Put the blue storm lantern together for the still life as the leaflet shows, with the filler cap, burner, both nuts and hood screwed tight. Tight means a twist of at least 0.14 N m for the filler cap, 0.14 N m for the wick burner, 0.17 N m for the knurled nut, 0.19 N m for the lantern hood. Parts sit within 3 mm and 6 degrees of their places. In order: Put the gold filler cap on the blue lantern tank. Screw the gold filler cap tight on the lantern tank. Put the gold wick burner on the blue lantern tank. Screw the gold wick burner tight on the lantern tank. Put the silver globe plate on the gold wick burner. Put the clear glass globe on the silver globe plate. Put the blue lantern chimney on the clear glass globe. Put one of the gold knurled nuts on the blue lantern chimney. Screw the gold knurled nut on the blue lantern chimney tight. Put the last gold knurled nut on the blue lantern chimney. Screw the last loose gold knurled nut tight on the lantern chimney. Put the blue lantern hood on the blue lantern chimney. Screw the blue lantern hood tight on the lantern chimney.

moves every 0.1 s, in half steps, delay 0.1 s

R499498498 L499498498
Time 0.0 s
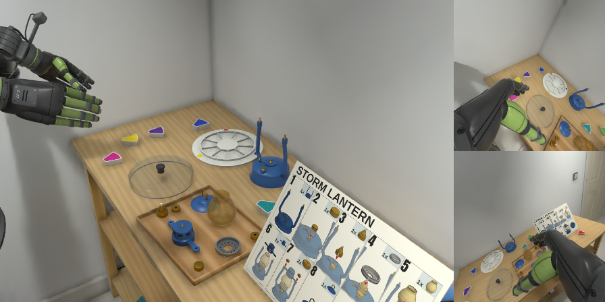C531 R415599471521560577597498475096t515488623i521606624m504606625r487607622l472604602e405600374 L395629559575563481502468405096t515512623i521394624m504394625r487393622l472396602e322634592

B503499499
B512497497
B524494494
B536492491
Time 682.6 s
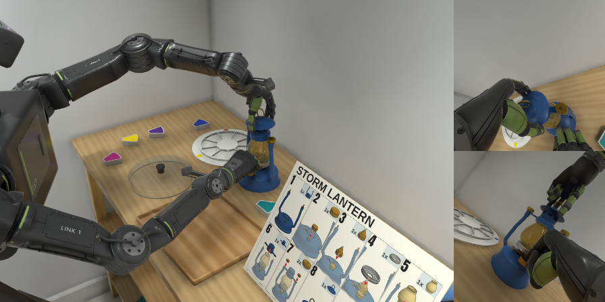C531 R509696549542572556544430557000t521544581i517549625m506544574r490540566l478538560e437675445 L516660560500600500437500422075t518497625i524406626m505407625r490457556l478458551e432613575

L500498500500512500500
L500498500500512500500
L501498498500512500500
L501498498500512500500t494474498m502514498
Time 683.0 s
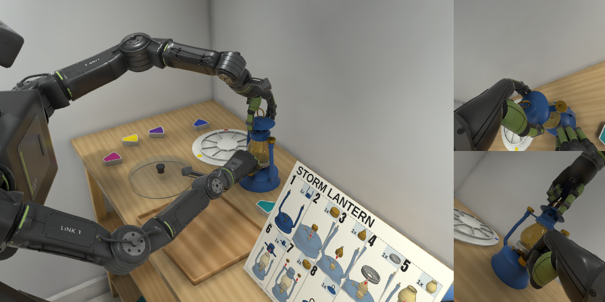C531 R509696549542572556544430557000t521544581i517549625m506544574r490540566l478538560e437675445 L516660560500600500431500427075t518497625i524407626m505407625r490457556l478458551e431613577

L501498498500512500500
L501498498500514500500
L501498498500514500500
L500498497500512500500
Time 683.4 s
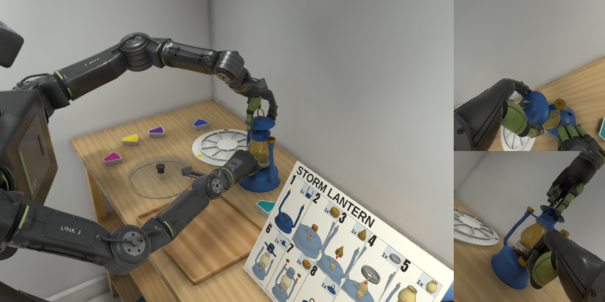C531 R509696549542572556544430557000t521544581i517549625m506544574r490540566l478538560e437675445 L517660560500600500426500433075t516498625i524407626m505408625r490457556l478458551e430613579

L500498497500512500500t494474498i500511500m502513499
L501498498499514502500
L500498500499514502500e494494508
L498498499500514500500
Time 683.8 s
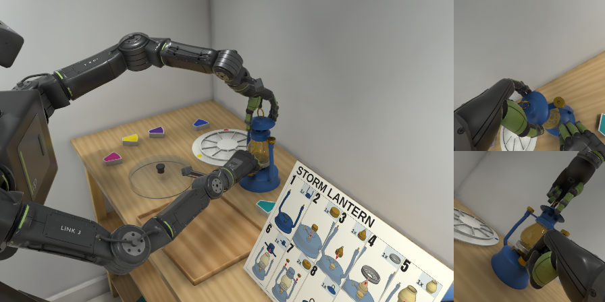C531 R509696549542572556544430557000t521544581i517549625m506544574r490540566l478538560e437675445 L517660559500600500421500439075t517498625i524408626m505407625r490457556l478458551e429614581

L497498500500514500500
L499498502500514500500t491474498m502514499
L499498502500514500500
L499498502500514500500t488474498
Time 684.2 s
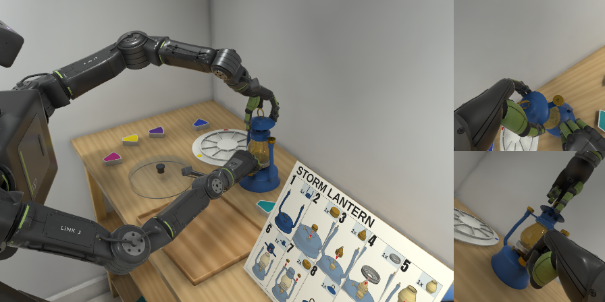C531 R509696549542572556544430557000t521544581i517549625m506544574r490540566l478538560e437675445 L517660560500600500416500445075t520497625i524408626m505407625r490457556l478458551e428613582

L499498502500514500500
L499498502500516500500t485474498i500510501
L499498502500516500500
L499498502500516500500t483474497m503515498
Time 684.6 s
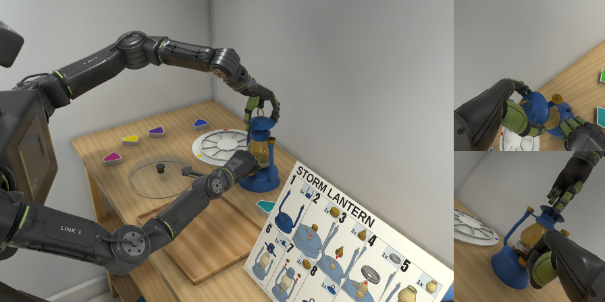C531 R509696549542572556544430557000t521544581i517549625m506544574r490540566l478538560e437675445 L517660559500600500413500451075t521498625i524408626m505407625r490457556l478458551e427613584

L498500503500516500500
L499500502500516500500
L501500496500516500500t499475499m502514499
L501498496500516500500t501474499
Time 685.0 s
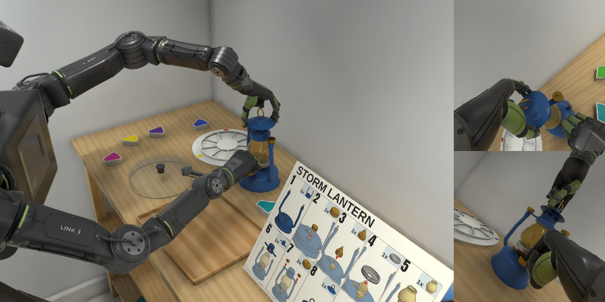C531 R509696549542572555544430557000t521544581i517549625m506544574r490540566l478538560e437675445 L516660560500600500409500459075t507497624i524407626m506407625r490457556l478458551e426614586

L502498494499516502500t502474499
L501498493497516500500
L502500491498514499500
L501500493500514500500
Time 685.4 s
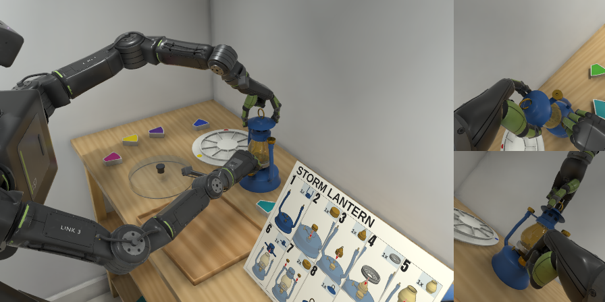C531 R509696549542572555544430557000t521544581i517549625m506544574r490540566l478538560e437675445 L516660561500600500406500466075t512497625i524407626m506407625r490457556l478458551e425615587

L501500493500516500500
L501500493500516500500t499474499i499512501
L498500493500514500500
L499500492500514500500
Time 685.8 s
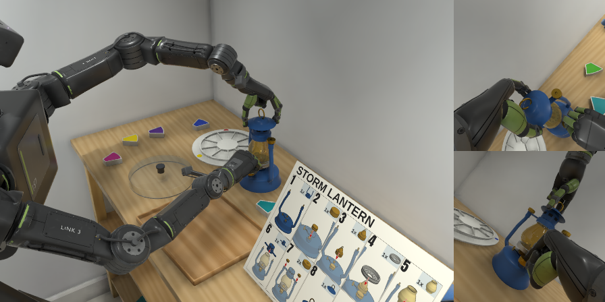C531 R509696549542572555544430557000t521544581i517549625m506544574r490540566l478538560e437675445 L517660560500600500403500474076t514497625i523406626m507407625r490457556l478458551e425616588

hold
hold
L498500493
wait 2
L500498497500500500500
hold
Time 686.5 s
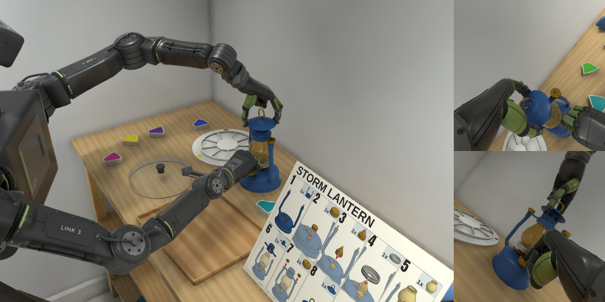C531 R509696549542572555544430557000t521544581i517549625m506544574r490540566l478538560e437675445 L517660560500600500403500477076t515497625i522406626m507407625r490457556l478458551e424616589

L500498497
hold
L498498499500500500500i501513501m499514499
hold
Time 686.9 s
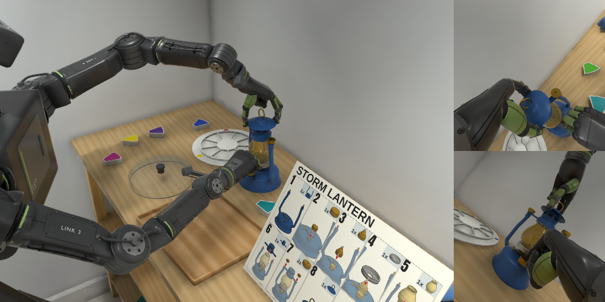C531 R509696549542572555544430557000t521544581i517549625m506544574r490540566l478538560e437675445 L517660560500600500403500476076t515497625i523406626m507407625r490457556l478458551e424616589

hold
Lt498475499
Lt498477499i501512501m500513499
Lt499490501i500505501m500506500
Lt500501500i500499500m500499500
Lt500503500i500498500m500497500
Lt499504500i500497500m500496500
L501500498t500511499i500491499m500490500r500502502l500501501
Lr500501504l500500503
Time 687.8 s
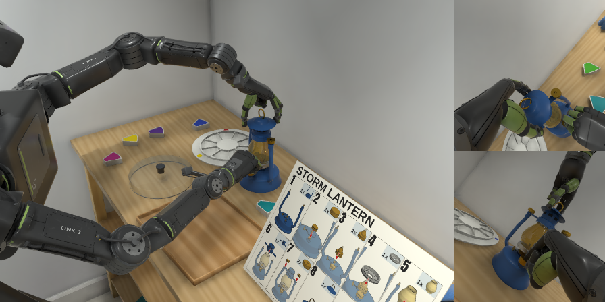C531 R509696549542572555544430557000t521544581i517549625m506544574r490540566l478538560e437675445 L517660560500600500403500476082t515500625i523403626m507404626r490457556l478458551e424616589

Li501496500m500495500r500501503l500501504
L500498500r500501506l501503504
L500484497500504500500t500501500l501502505
L501464493500506500500r500501504
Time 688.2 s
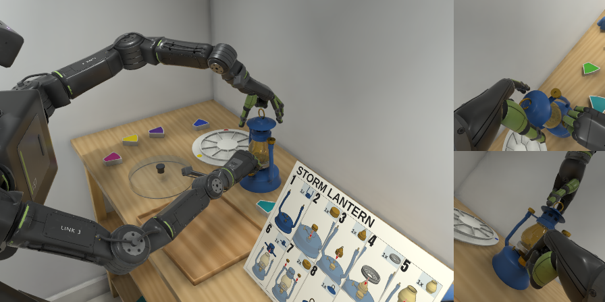C531 R509696549542572555544430557000t521544581i517549625m506544574r490540566l478538560e437675445 L517660560500600500403500476096t515510624i524396625m507395626r490459561l478460555e424616589

L502450494r500500502
L502446497r500500502l500500501
L494440495l500500501
L482432491
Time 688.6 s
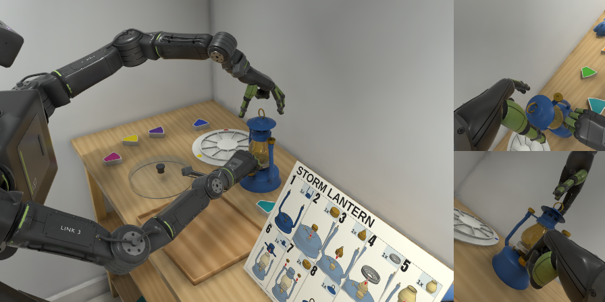C531 R509696549542572555544430557000t521544581i517549625m506544574r490540566l478538560e437675445 L517651560500600500402500479096t515510624i524396625m507396626r490460565l479461559e425613587

L463442482e481468508
L447458474e472472519
L440472473e472482524
L443480476e474488520
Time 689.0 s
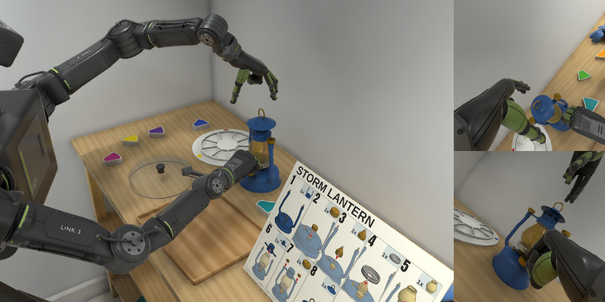C531 R509696549542572555544430557000t521544581i517549625m506544574r490540566l478538560e437675445 L508638555501600500402501479096t515510624i524396625m507396626r490460566l479461560e419606590

L447480477499500502500e477488517
L451482475e480488512
L456482478
L462484483
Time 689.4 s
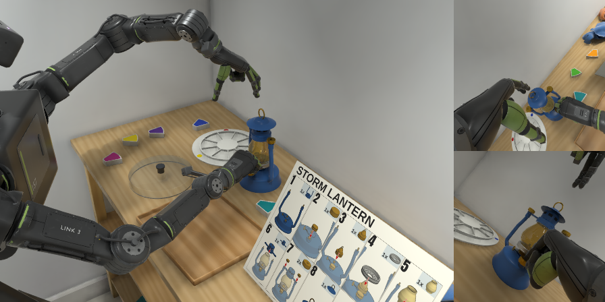C531 R509696549542572555544430557000t521544581i517549625m506544574r490540566l478538560e437675445 L498635551501600500402501479096t515510624i524396625m507396626r490460566l479461560e416604593

L470486487
L474490488
L483494489
L494496495
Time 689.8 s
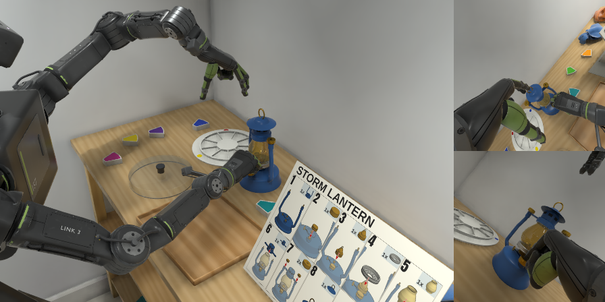C531 R509696549542572555544430557000t521544581i517549625m506544574r490540566l478538560e437675445 L490632548500600500402500479096t515510624i524396625m507396626r490460566l479461560e413602595

hold
hold
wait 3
L502500497
hold
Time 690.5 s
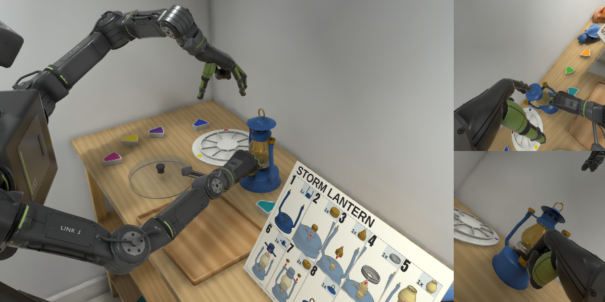C531 R509696549542572555544430557000t521544581i517549625m506544574r490540566l478538560e437675445 L490631547500600500402500479096t515510624i524396625m507396626r490460566l479461560e413602595

hold
hold
R499514489
R495498484
R492482478i503485493
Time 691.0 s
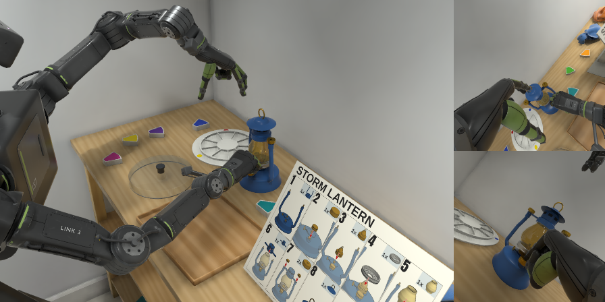C531 R508695549542572555544431557000t521544581i517550625m506544574r490540566l478538560e437675444 L490632547500600500402500479096t515510624i524396625m507396626r490460566l479461560e413602595

R484468472
R476450469i501498499
R473438469i499508504
R475436470i499510505
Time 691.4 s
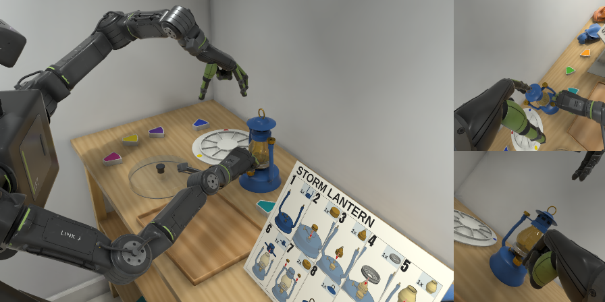C531 R506689544542573553545432558000t521544581i519536619m506544574r490540566l478538560e438676437 L490632547500600500402500479096t515510624i524396625m507396626r490460566l479461560e413602595

R476440476e515476464
R477446477i499504502e517470465
R478450476i499502501
R483456477
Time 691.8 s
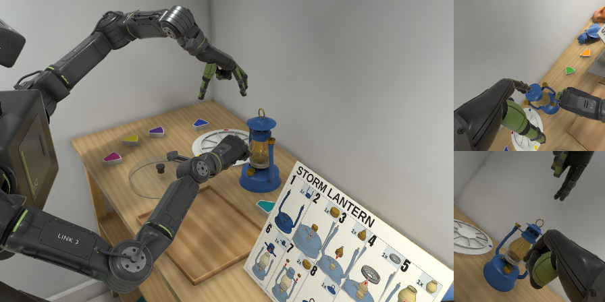C531 R500675538542573553545432558000t521544581i518547624m506544574r490540566l478538560e441670427 L490632547500600500402500479096t515510624i524396625m507396626r490460566l479461560e413602595

R488464480i499501500
R489470484
R490474490
R495484494
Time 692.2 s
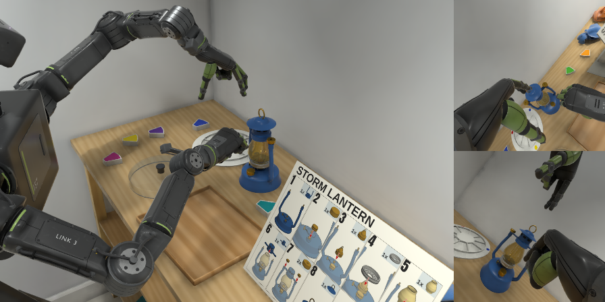C531 R498669534542573553545432558000t521544581i517548624m506544574r490540566l478538560e443668424 L490632547500600500402500479096t515510624i524396625m507396626r490460566l479461560e413602595

Ri500499500
hold
Ri500499500
Ri500501500
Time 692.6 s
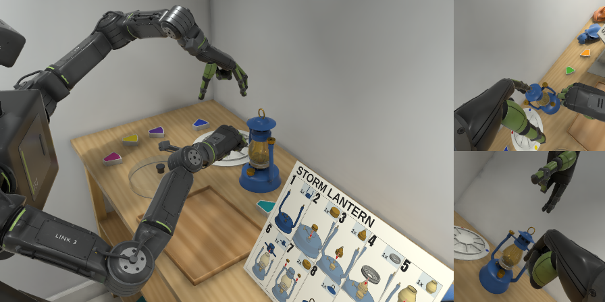C531 R497667534542573553545432558000t521544581i517548624m506544574r490540566l478538560e443667423 L490632547500600500402500479096t515510624i524396625m507396626r490460566l479461560e413602595

Ri500501500
hold
Ri500502501
Ri500502501
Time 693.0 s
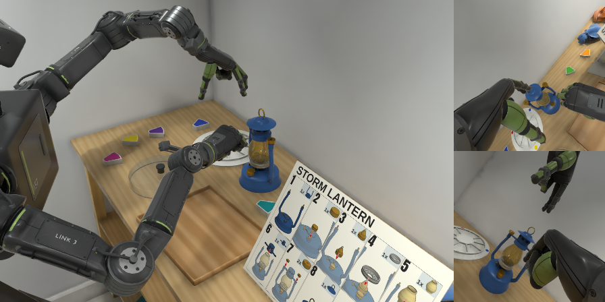C531 R497667534542573553545432558000t521544581i518546624m506544574r490540566l478538560e443667423 L490632547500600500402500479096t515510624i524396625m507396626r490460566l479461560e413602595

hold
hold
hold
hold
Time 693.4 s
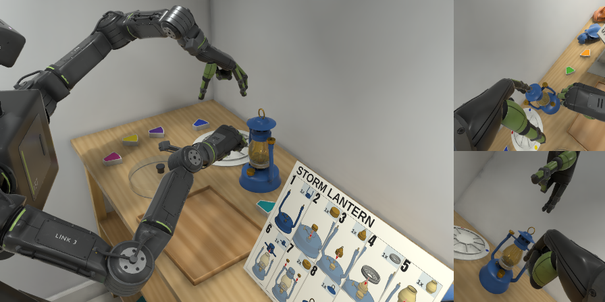C531 R497667534542573553545432558000t521544581i518548624m506544574r490540566l478538560e443667423 L490632547500600500402500479096t515510624i524396625m507396626r490460566l479461560e413602595

hold
hold
hold
hold
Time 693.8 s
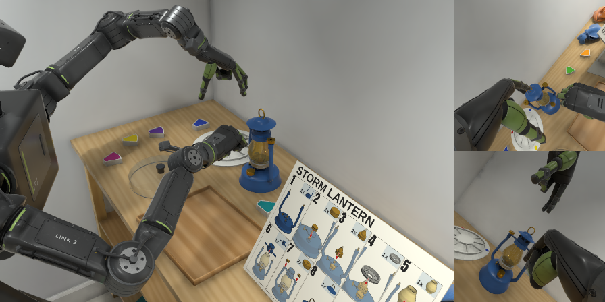C531 R497667534542573553545432558000t521544581i518548624m506544574r490540566l478538560e443667423 L490632547500600500402500479096t515510624i524396625m507396626r490460566l479461560e413602595

hold
hold
hold
hold
hold
hold
hold
hold
hold
hold
hold
hold
hold
hold
hold
hold
hold
hold
hold
hold
hold
hold
hold
hold
hold
hold
R497496498
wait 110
done
